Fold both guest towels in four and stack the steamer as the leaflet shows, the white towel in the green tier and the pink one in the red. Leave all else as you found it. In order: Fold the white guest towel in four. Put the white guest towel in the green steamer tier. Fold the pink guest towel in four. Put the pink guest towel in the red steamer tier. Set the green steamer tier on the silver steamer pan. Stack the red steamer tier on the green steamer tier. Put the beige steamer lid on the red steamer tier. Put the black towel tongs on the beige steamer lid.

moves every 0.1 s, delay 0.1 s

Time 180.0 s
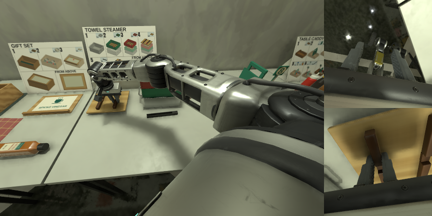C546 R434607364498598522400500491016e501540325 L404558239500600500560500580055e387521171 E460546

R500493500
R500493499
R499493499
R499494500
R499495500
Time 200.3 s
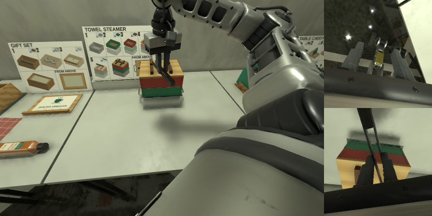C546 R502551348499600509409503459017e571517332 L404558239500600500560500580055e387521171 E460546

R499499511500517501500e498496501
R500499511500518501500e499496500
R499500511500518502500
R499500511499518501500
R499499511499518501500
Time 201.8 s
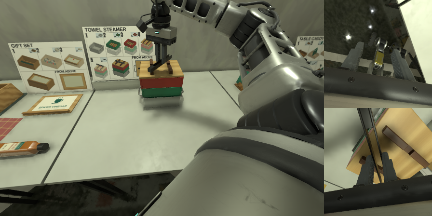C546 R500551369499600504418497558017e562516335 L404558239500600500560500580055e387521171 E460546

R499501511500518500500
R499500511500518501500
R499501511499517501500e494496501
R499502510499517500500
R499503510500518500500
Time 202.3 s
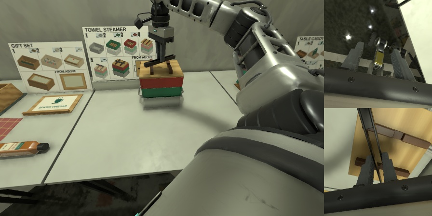C546 R500552375500600502443498582017e558515336 L404558239500600500560500580055e387521171 E460546

R499504510500518500500
R499504509499518500500
R500504509499518501500
R500504509499517501500
R499504507499513500500
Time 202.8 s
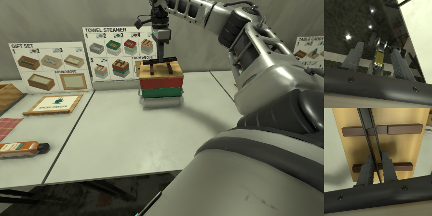C546 R499554380500600501475499597017e554516336 L404559239500600500560500580055e387521171 E460546

R499503505500509500500
R500501503500505500500
R501500501500502500500
hold
hold
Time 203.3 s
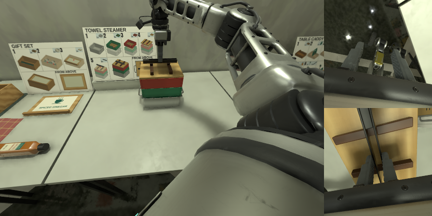C546 R499555383500600500491500600017e552516337 L404559239500600500560500580055e387521171 E460546

R500501500
R500503500
R500504500
R500504500
R499504500
R499504500
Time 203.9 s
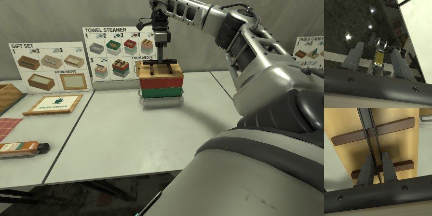C546 R499557383500600500490500600017e553516337 L404559239500600500560500580055e387521171 E460546

R499504500
R500505500
R500507500
R500509500
R500510500
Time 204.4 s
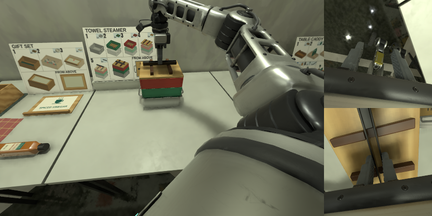C546 R499558383500600501490499600017e553517337 L404559239500600500560500580055e387521171 E460546

R500512500
hold
hold
hold
R501506500
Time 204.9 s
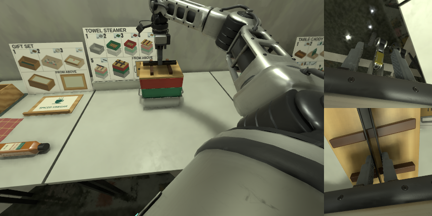C546 R499558383499600501490498600017e553517337 L404559239500600501560500580055e387521171 E460546

R501502500
R500500500
R500497499
hold
R500498498
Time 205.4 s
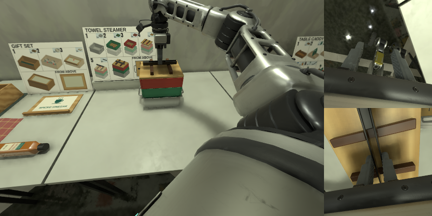C546 R499558383500600500490500600017e553517337 L404559239500600500560500580055e387521171 E460546

hold
R500501499
R500503500
R501504500
R501505500
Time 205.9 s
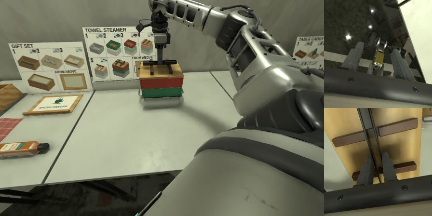C546 R499558382500600500490500600017e553517337 L404559239500600500560500580055e387521171 E460546

R500505500
R499505501
R500504501
hold
hold
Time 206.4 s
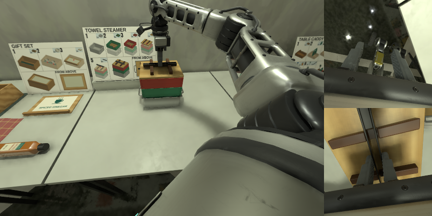C546 R499560382500600500490500600017e554518337 L404559239500600500560500580055e387521171 E460546

hold
R499500500500500500519
hold
hold
hold
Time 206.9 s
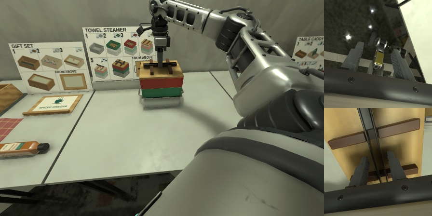C546 R499560382500600500490500600036e554518337 L404559239500600500560500580055e387521171 E460546

R500499500
R500493500
R500485499500500500505
R501475499
R502469498500500500506
R508472489
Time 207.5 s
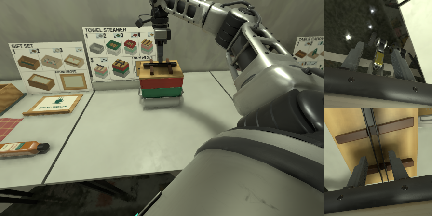C546 R499552382500600500490500600048e553516337 L404559239500600500560500580055e387521171 E460546

R514479480500500500503
R520487476
R523494474
R523499474e531502491
R522500474
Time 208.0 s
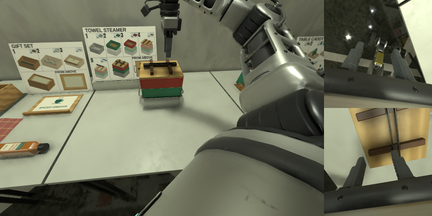C546 R509544370499600501490499600050e564514334 L404559239500600500560500580055e387521171 E460546

R521500474
R521500475499500499503
R522500475
R523500474499500500500
R524500474
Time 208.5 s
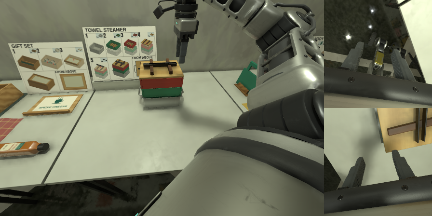C546 R521544356500600500490500600053e579517328 L404558239500600500560500580055e387521171 E460546

R523501475
R518501480e518505487
R514501487499500500504e513500489
R507500493
R502500498500500500497
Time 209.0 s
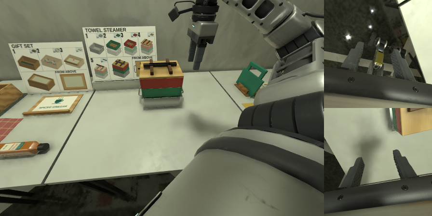C546 R531544346499600500491500600057e590521321 L404558239500600500560500580055e387521171 E460546

hold
hold
hold
hold
hold
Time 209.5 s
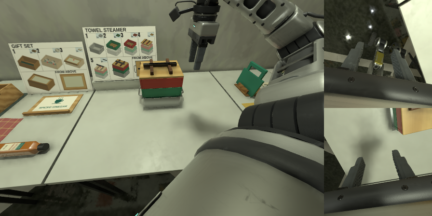C546 R531544345499600500491500600054e591521320 L404559239500600500560500580055e387521171 E460546

hold
hold
hold
hold
hold
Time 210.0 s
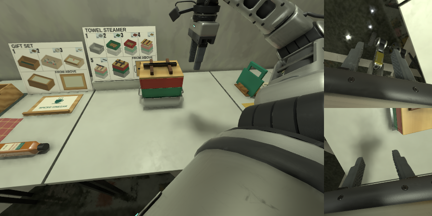C546 R531544345499600500491500600054e591521320 L404559239500600500560500580055e387521171 E460546

done
